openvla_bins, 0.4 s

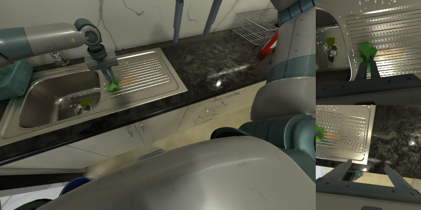R 137 -287 431, 0 53 85, 94 -29 18, 128. L -255 -127 602, 0 53 85, 94 -29 19, 12. Camera 461, 0 -53 -85

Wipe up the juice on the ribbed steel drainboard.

129 128 128 128 128 128 255 149 122 132 128 128 128 12
